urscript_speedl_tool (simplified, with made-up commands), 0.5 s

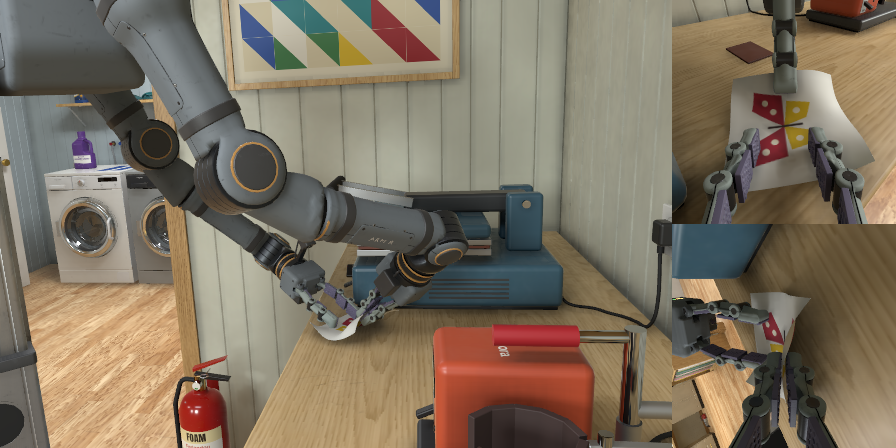R 40 359 923, -47 70 53, 46 71 -53, 3. L -9 381 982, 62 37 -70, -75 0 -66, 44. Camera 400, -1 21 98, 100 5 0

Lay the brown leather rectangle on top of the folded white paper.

right: speedl(in_tool([0.000, 0.007, -0.059, 0.00, 0.00, 0.00]), a=5)
right: rq_move(189)
left: speedl(in_tool([0.000, 0.000, 0.001, 0.00, 0.00, 0.00]), a=5)
left: rq_move(148)
